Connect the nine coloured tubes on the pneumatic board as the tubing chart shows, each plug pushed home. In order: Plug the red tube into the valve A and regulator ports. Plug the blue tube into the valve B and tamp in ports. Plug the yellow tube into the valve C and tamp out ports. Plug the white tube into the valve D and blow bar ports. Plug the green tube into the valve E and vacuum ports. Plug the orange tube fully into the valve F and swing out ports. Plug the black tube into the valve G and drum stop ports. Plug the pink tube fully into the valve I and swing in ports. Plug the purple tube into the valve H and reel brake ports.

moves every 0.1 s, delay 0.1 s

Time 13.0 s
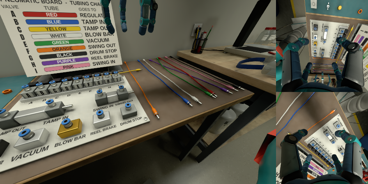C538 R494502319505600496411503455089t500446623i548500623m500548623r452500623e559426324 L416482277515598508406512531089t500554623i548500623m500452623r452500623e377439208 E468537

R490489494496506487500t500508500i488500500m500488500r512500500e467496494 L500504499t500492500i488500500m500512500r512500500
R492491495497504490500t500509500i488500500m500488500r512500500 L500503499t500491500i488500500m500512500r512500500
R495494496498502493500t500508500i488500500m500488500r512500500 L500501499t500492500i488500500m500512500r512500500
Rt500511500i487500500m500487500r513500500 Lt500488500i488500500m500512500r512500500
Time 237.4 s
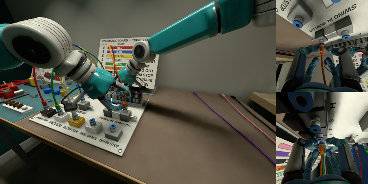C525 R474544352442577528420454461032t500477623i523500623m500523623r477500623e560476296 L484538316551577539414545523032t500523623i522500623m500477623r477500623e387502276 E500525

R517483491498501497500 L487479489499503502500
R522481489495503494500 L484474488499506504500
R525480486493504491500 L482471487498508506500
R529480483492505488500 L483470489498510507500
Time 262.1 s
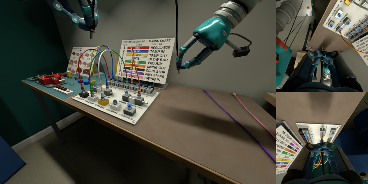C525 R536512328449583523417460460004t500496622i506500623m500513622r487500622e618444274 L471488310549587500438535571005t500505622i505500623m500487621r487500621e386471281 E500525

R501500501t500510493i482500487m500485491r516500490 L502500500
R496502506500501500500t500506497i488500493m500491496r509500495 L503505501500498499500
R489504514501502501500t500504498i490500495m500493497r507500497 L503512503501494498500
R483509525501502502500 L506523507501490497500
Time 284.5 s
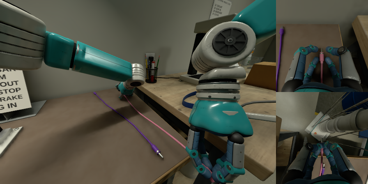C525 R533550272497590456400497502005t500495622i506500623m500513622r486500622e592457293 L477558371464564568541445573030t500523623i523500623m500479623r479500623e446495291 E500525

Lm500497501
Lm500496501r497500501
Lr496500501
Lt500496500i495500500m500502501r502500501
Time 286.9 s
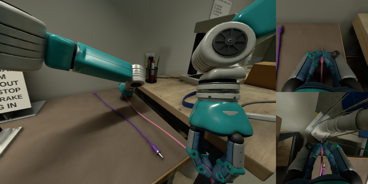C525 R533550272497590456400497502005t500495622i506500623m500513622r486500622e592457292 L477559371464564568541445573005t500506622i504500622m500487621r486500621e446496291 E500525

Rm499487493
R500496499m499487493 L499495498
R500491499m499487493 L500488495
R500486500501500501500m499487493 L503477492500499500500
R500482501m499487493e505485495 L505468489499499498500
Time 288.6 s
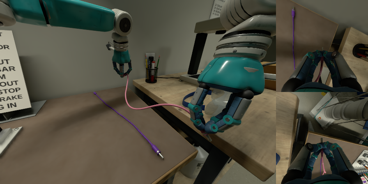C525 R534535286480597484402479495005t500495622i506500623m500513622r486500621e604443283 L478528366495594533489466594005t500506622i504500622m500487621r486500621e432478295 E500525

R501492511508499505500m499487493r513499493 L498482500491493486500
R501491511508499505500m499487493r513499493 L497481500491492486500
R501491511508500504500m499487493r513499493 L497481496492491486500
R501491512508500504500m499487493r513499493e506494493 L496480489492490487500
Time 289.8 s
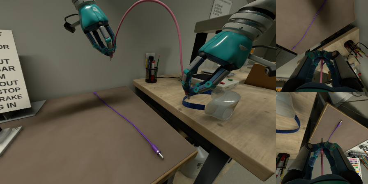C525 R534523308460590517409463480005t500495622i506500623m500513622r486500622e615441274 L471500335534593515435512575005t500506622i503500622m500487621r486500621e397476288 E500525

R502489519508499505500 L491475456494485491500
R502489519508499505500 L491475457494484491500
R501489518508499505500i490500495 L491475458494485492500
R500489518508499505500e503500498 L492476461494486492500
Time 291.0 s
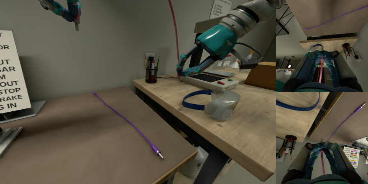C525 R535517323449580532415457470005t500495622i507500623m500513622r485500622e619443272 L465485306547586519417535544005t500506622i503500622m500487621r486500621e380472277 E500525

hold
hold
hold
hold
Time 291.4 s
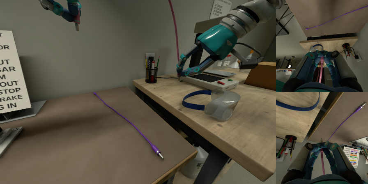C525 R535517323449580532415457470005t500495622i507500623m500513622r485500622e619443272 L465485306547586518417535544005t500506622i503500622m500487621r486500621e380472277 E500525

B500500502
B498500508
B495500519
R499497498 L499498497 B493500531
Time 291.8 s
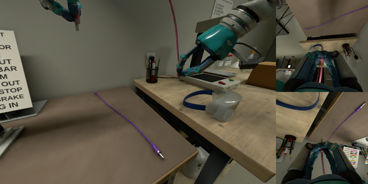C526 R535517322449580532415457470005t500495622i507500623m500513622r485500622e619443272 L465485306547586518417535544005t500506622i503500622m500487621r486500621e380472276 E500525

B490501542
R499499499 B487502552
L499499499 B486503562
R499499500 B484504573
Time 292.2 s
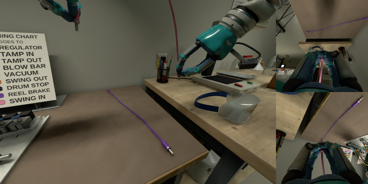C525 R535517323449580532415457470005t500495622i507500623m500513622r485500622e618443272 L465485306547586519417535544005t500506622i503500622m500487621r486500621e379473277 E500525

R499498500500499500500 L499498499500499500500 B482506582
B481507591
R499498500 B481509598
B480511602
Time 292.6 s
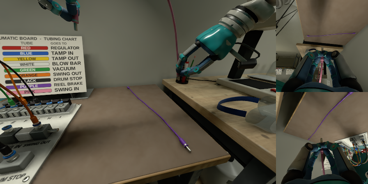C525 R534517323449580532415457469005t500495622i507500623m500513622r485500622e618443273 L465484306547586519417535543005t500506622i503500622m500487621r486500621e379472277 E500525

L499499500 B479513603
B480515602
B481518598
B482520593
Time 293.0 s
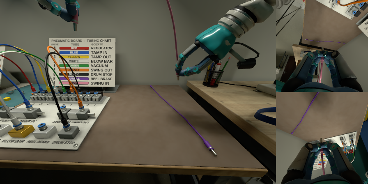C525 R534517323449580532415457469005t500495622i507500623m500513622r485500622e618443273 L465485306547586519417535543005t500506622i503500622m500487621r486500621e379472276 E500525

B484521586
B486524577
B490526568
B493527559
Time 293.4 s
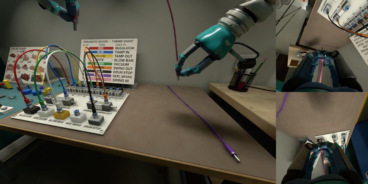C525 R534517323449580532415457469005t500495622i507500623m500513622r485500622e618443273 L465484306547586519417535543005t500506622i503500622m500487621r486500621e379473277 E500525

R500499500 L500499501 B497528543
hold
hold
L500499502
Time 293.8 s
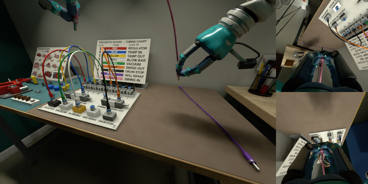C525 R534517323449580532415458469005t500495622i507500623m500513622r485500622e618443273 L465485306547586519417535543005t500506622i503500622m500488621r486500621e379472276 E500525

R502499499500501500500 L502498500500501500500
hold
R500498498500500500500
hold
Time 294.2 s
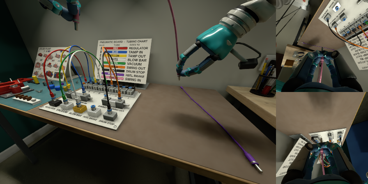C525 R535517323449580532415457470005t500495622i507500623m500513622r485500622e618443273 L465484306547586519417535544005t500506622i503500622m500488621r486500621e380472277 E500525

hold
hold
B500500500
L500499499
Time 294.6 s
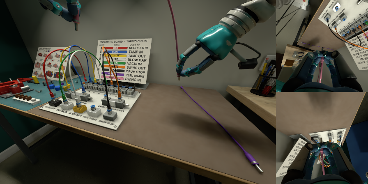C526 R535517323449580532415457470005t500495622i507500623m500513622r485500622e619443272 L465485306547586518418536544005t500506622i503500622m500487621r486500621e380472276 E500525

R499498497
R502499499 L501499500
R503500500 L502499502
R499499500 L501500499
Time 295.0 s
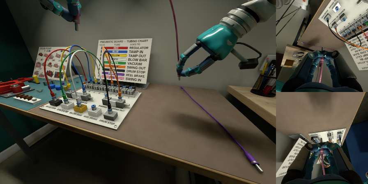C526 R535517322449580532415457470005t500495622i507500623m500513622r485500622e619443271 L465485306547586518417536544005t500506622i503500622m500487621r486500621e380472276 E500525

R492499504 L497506500501497499500
R485501512 L495515506501493499500
R478504522500499501500 L493527512502489498500
R472505528501498501500 L492535516502486497500
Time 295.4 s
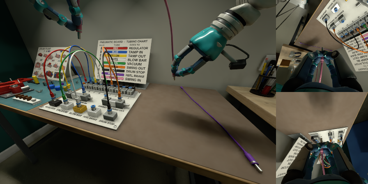C525 R529518328448580531415457469005t500495622i507500623m500513622r485500622e613445278 L464492310546585524414536536005t500506622i503500622m500487621r486500621e377477274 E500525

R468506532501498501500 L491539517503484496500
R467507534501498501500i490500494r509500496 L491540518503483497500
R467507535501498502500e467520523 L491541519503483497500
R467506535 L491540520503483496500
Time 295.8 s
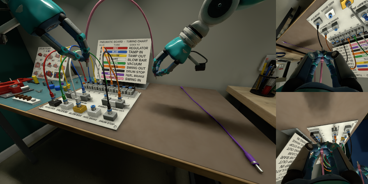C525 R515522343446578530417456466005t500495622i506500623m500513622r485500622e599453289 L460510318542582539410540516005t500506622i503500622m500488621r486500621e374487270 E500525

R467505534501499501500t500507496i488500492m500489494r511500495 L490540519503483496500
R467506532502498501500t500509495i485500491m500487493r513500494 L492539519503483497500
R468509530t500510494i483500489m500485491r515500492 L497536522503485497500
R470513526501499501500t500512492i481500487m500483490r517500490 L502531525502488498500
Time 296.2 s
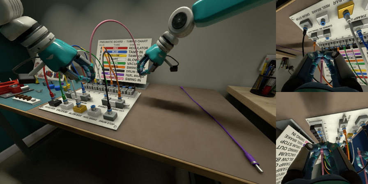C525 R500526357444577530418455464004t500495622i506500622m500512622r486500622e583465296 L456528328536578552410544495005t500506622i503500622m500487621r486500621e375499267 E500525

R474517520t500513492i480500486m500481489r519500489 L508524527501492499500
R479520514t500513491i479500485m500481488 L513517526501495499500
R486519508t500512492i480500486m500482489r518500490 L512513519
R492517503t500508495i485500491m500487493r513500494 L508511511
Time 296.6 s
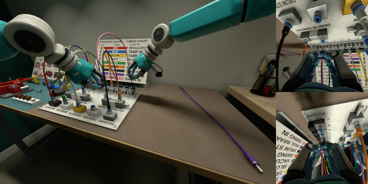C525 R490535364443577529419454463003t500496621i506500622m500512622r486500621e569476297 L460537339532577555412546488005t500506622i503500622m500487621r486500621e383505271 E500525

R497511501e492507500 L504508504
R500506500 L501506501
Rt500505497i489500494m500492496r509500496
R500500499i491500494m500493496r508500496
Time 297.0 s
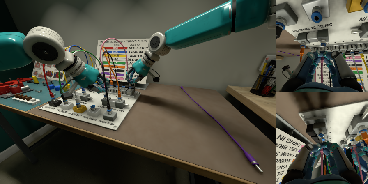C525 R490539364443577530419455463004t500495622i506500623m500512622r486500622e568478297 L461540341532577555412546488005t500506622i503500622m500487621r486500621e384507271 E500525

hold
Ri489500493m500491495r509500495
Rt500508495i486500491m500488493r512500493
Rt500510494i484500490m500486492r515500492
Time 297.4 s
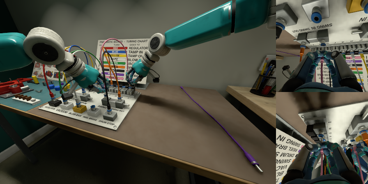C525 R490539364443577530419455463004t500495622i507500622m500513622r486500622e567479297 L461540341532577555412546488005t500506622i503500622m500487621r486500621e384507271 E500525

Rt500511493i482500488m500484491r516500491
Rt500509495i485500491m500487493r513500493
R500500500t500504498i491500495m500493497r507500497 L499500499
R500502501 L499501498
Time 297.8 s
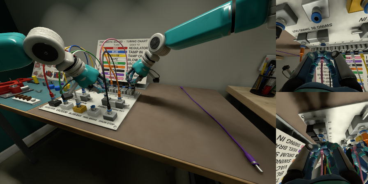C525 R490539364443577530419455463004t500495622i507500622m500513622r486500622e567479297 L461540341532577555412546488005t500506622i503500622m500487621r486500621e384507271 E500525

R499504500i490500495 L499503499
R499504499t500507496i488500493m500490495r510500495 L500503499
R500503499t500508495i486500491m500488493r512500493 L500503499
R500502500t500510494i483500490m500485492r514500492 L500502499
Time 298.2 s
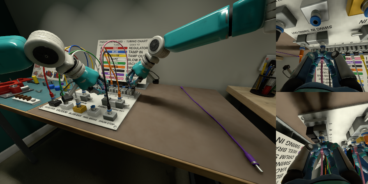C525 R490541365443577530419455463004t500495622i507500622m500513622r486500622e566481297 L461542341532577555412546488005t500506622i503500622m500487621r486500621e384508271 E500525

R500501499t500511493i482500488m500484490r516500491 L500501499
Rt500509494i483500489m500485491r514500492
R500500499500500500500t500510493i482500488m500484490r516500491
Rt500511492i480500486m500482489r518500490
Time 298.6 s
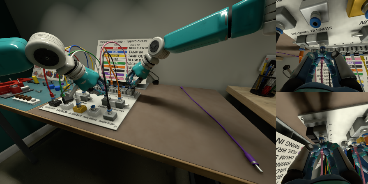C525 R489542365443577530419454463003t500496621i506500622m500513622r486500621e566481297 L461543341532577556412546488005t500506622i503500622m500488621r486500621e384508271 E500525

Rt500512492i479500485m500481488r519500489
hold
R501500499
R502501499 L500500499
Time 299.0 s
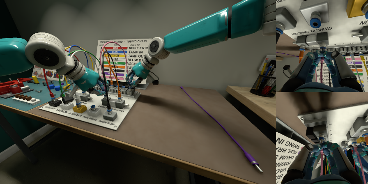C525 R489542365443576530419454463003t500497621i506500622m500513622r486500621e566481297 L461543341532577555412546488006t500506622i503500622m500488621r486500621e384508270 E500525

R503501498 L499501499
R503502498 L499502499
R503504498 L499503499
R503505498 L499504499
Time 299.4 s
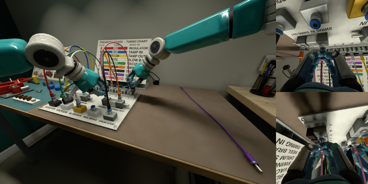C525 R490542365443576530419454463002t500497621i506500622m500513622r486500621e567481297 L461543341533576556412546489006t500506622i503500622m500487621r486500621e384509270 E500525

R502505499 L499505499
hold
Li480500485
hold
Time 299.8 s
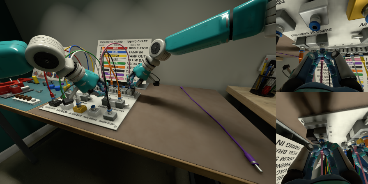C525 R490543365443576530419454463002t500497621i506500622m500513622r486500621e567482297 L461544341533576556412546489006t500506622i503500622m500487621r486500621e384509270 E500525

hold
hold
hold
R502506499t500518486i470500474m500471478r528500479 L499506499t500478484i471500474m500528480r528500480
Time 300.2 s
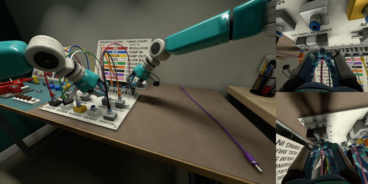C525 R490543365443576530419454463002t500497621i506500622m500513622r486500621e567482297 L461544341533576556412546489006t500506622i503500622m500487621r486500621e384509270 E500525

R502510499t500524479i463500462m500464468r536500469 L499509499t500472476i464500461m500535468r535500469
R502512498t500524479i463500461m500464467r536500468 L499512498499500501500t500472475i464500460r536500468
R502515498m500463466 L499515498m500535467
R502516498 L498517499
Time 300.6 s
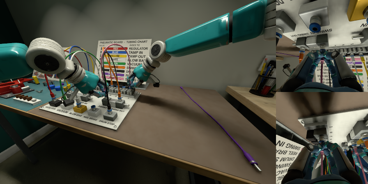C525 R490545365442575531420454463000t500499619i506500622m500513622r487500621e567484297 L461545341533575557412547490004t500506622i501500621m500489621r485500621e384510270 E500525

R502516499 L497518499i466500462m500534468
Rt500522480 L497517500
R501516499 L498517501i467500463
Rm500463466r536500468 Lm500529473r529500474
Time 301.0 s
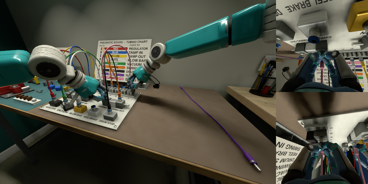C525 R491545365442575532420453462000t500500619i506500622m500513622r487500621e568485297 L460550340532576556412546489000t500506622i500500620m500493618r493500617e384512269 E500525

R502515498 L501500503
Lt500497501i503500503m500497505r495500506
R502514498 L501499503
R501508498 L501494504r496500505
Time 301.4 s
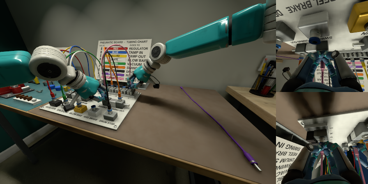C525 R491545365442575532420454462000t500500619i506500622m500513622r487500621e568485297 L460550340532577556412545489004t500508625i503500623m500491622r492500620e384512269 E500525

R501503498 L501488505t500494498m500502501r498500503
R501502498 L501488506t500494498m500504501r500500503
L501491505r501500502
R501502498 Lm500506500r502500502
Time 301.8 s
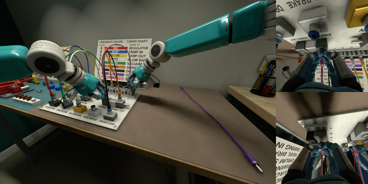C525 R491545365443576531419454463000t500499619i506500622m500513622r487500621e568484297 L460547340532577555411545488004t500509626i504500624m500491624r492500623e384510269 E500525

Lm500507498r504500500
Rt500521481i463500462m500464467 Lt500500497i504500499m500501498r499500500
R500500499t500513489i472500475m500471478r528500479 L503498503t500508497i512500499m500492497r489500499
R500498499t500494499i495500493m500491494r509500494 Lt500516499i518500499m500484496r481500499
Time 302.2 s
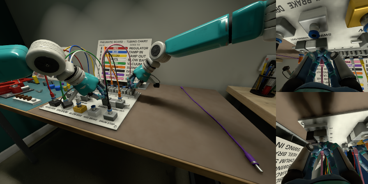C525 R491545365443576530419454463000t500499619i506500622m500513622r487500621e567484297 L460547340532577555411545488007t500510624i507500623m500491624r492500622e384510269 E500525

R501496498t500480504i514500501m500508501r493500502 Lt500512499m500481497r478500499
R501496498t500479504i516500501m500511501r490500502 L501494501m500488500r478500501
R501495499m500512502r489500502 L500494499m500496502r490500501
Lm500501502r501500502
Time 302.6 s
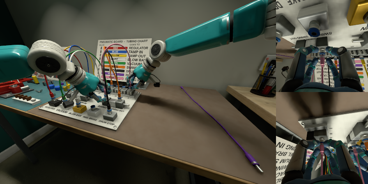C525 R491544364443577530419454463028t500479623i519500622m500521622r479500623e568483297 L460546340532577555412545488034t500522623i522500623m500475622r471500622e384510269 E500525

R501497499m500502501r498500501 Lr506500501
Rr501500500 L500498499r506500501
Rm500498500 Lm500501500
Lm500501500
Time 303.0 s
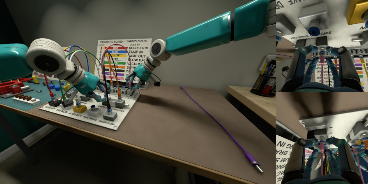C525 R491544364443577530419454463033t500477623i523500623m500523623r477500623e568482297 L460546340532577555412545488032t500522623i523500623m500477623r477500623e384510269 E500525

L500498499
R500499499 L500495500
L500491500
L500489500
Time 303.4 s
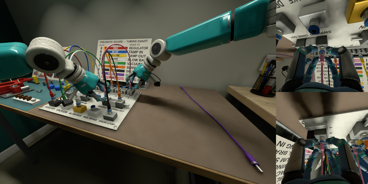C525 R491544364443577530419454463032t500477623i523500623m500523623r477500623e568482297 L460544340532577555412545489032t500522623i523500623m500477623r477500623e384509270 E500525

L501488501
L501488501
L500490501
L500493500
